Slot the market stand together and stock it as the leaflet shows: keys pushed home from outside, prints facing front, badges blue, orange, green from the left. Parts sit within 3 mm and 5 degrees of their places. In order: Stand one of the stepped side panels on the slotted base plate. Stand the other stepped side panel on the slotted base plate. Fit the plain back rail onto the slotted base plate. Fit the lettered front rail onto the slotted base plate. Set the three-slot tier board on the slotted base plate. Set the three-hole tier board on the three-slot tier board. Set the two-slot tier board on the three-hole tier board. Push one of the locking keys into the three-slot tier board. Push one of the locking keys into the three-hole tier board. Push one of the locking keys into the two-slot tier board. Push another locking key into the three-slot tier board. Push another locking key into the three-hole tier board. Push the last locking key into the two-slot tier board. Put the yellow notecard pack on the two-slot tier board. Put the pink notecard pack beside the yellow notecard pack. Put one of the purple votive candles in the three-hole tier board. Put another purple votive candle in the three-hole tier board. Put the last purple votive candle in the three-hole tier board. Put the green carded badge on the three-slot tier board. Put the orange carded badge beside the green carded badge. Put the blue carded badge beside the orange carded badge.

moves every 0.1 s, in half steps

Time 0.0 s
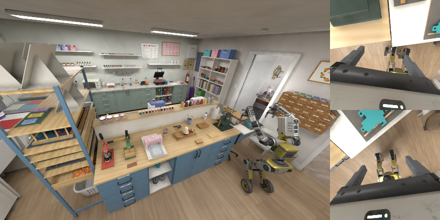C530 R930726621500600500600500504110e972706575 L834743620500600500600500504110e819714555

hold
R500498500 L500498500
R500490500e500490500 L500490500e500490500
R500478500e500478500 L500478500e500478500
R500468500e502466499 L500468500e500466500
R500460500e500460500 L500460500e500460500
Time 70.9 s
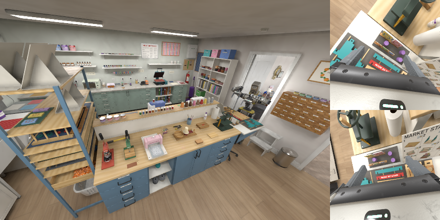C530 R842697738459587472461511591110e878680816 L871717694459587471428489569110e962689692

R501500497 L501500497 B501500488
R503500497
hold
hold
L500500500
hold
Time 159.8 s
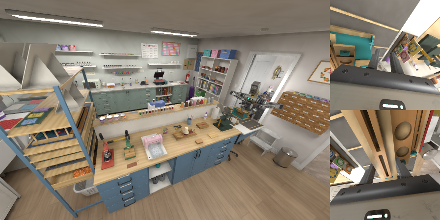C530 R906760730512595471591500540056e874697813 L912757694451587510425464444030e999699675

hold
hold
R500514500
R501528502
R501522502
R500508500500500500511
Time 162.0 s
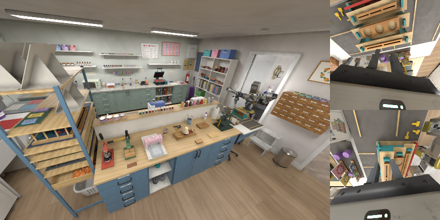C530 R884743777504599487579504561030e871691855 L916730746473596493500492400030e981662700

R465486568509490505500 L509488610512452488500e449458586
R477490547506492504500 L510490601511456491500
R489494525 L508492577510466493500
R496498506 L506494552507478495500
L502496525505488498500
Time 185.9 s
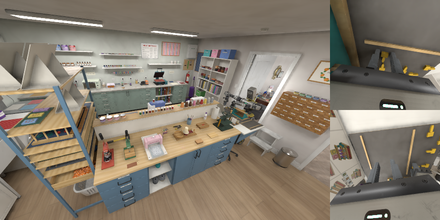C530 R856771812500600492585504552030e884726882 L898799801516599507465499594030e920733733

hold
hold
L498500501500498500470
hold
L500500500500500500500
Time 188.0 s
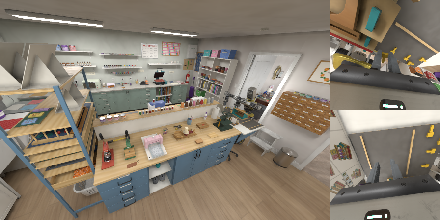C530 R856771812500600492585504552030e884726882 L914779792511599513432498573019e928718719

L537446405498458496500
L536448403499456498500
L537448405499456498500e589472410
L538446402499458498500e597478418
L536446403499458498500e602488424
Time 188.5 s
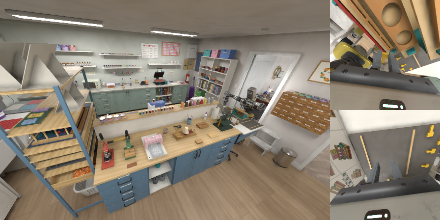C530 R856771812500600491585504552030e884726882 L924764766506598516408499540019e950711694

L536450403499456498500e606496433
L533456398499454498500
L529466393499454498500
L523488389499454498500
L516510388499452498500
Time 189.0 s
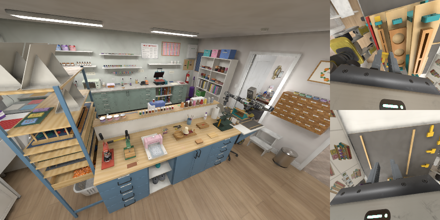C530 R856771812500600492585504552030e884726882 L931756738499598518400499498019e979715678

L507530388499452498500
L502542392499456498500e576550479
L500548402497460499500
L498548416498466501500
L495548454498478501500
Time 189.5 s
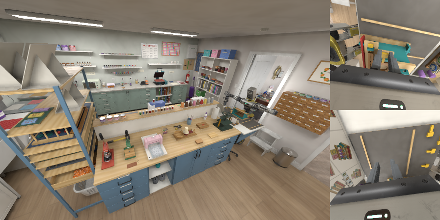C530 R856771812500600492585504552030e884726882 L932768713493598517408500462019e998729672

L493540490
L495522504499498498500
L499508503
hold
hold
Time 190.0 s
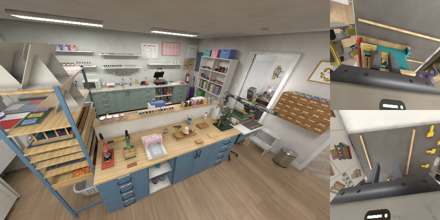C530 R856771812500600492585504552030e884726882 L931772713493598516408500460019e998731672

L498502501501500502500
L497506499502498504500
L498506501
L497502503
L496500506
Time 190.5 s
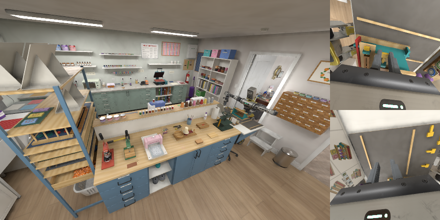C530 R856771812500600492585504552030e884726882 L930773713491598517409499459019e999731672

L497500508
L497500508
L498498510
L496498511
L494500511
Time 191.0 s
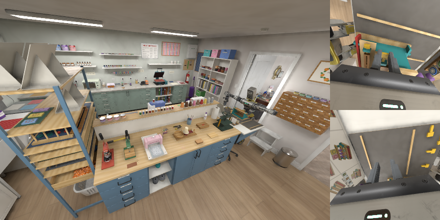C530 R856771812500600492585504552030e884726882 L929773716492598517409499459019e997730672

hold
L499500503
hold
hold
hold
L500500500500500500510
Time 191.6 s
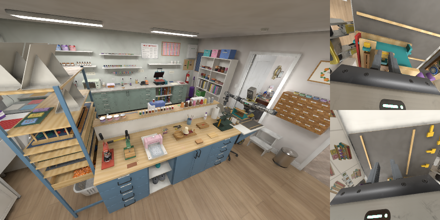C530 R856771812500600492585504552030e884726882 L929773717491598517409499459019e996730672

L500500500500500500508
hold
hold
L503500492499500498500
L510498478
L511498475497500499500
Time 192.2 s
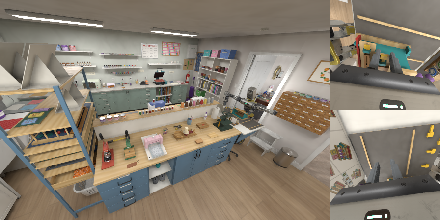C530 R856771812500600492585504552030e884726882 L930772714492598516409500459027e997731672

L507500486
hold
hold
L500500500500500500486
hold
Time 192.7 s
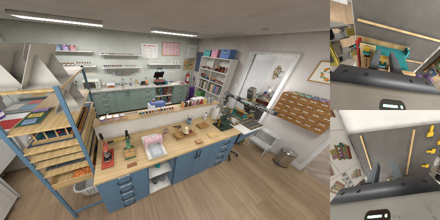C530 R856771812500600492585504552030e884726882 L931772713492599515409499459013e998731672

hold
hold
L499500503
L497500508
L493500514
L492500517
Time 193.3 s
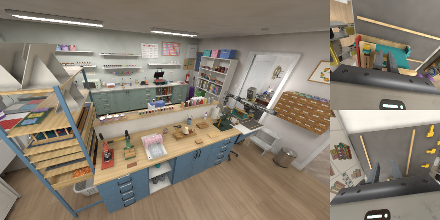C530 R856771812500600492585504552030e884726882 L930772715492599515409499459013e997731672

L494500516
hold
hold
L501500497
R498502501501498502500 L503496492
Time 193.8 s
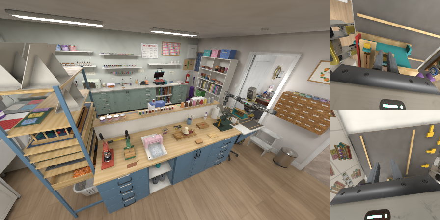C530 R856771812500600492585504552030e884726882 L930772716492599515409499459013e995730672

R485512505506490504500 L504474489
R472522510514482507500 L503450497500498500500e500480504
R467524510515482509500 L490446533500492500500e474460510
R474518510512484508500 L477454571500486500517e446446515
R485510506 L470460594500482500500
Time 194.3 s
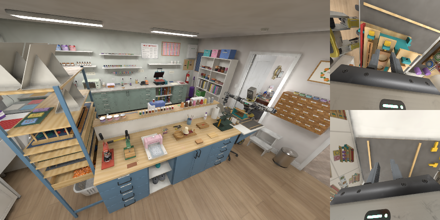C530 R849775814495600502577503564030e883726878 L927761725491599514412499453030e990723674

R495504502503498501500 L470464601502480499500
L471466603502480499500
L470468601500480500500e426434550
L470470594500482500500e435438555
L473472586503484501500e444448556
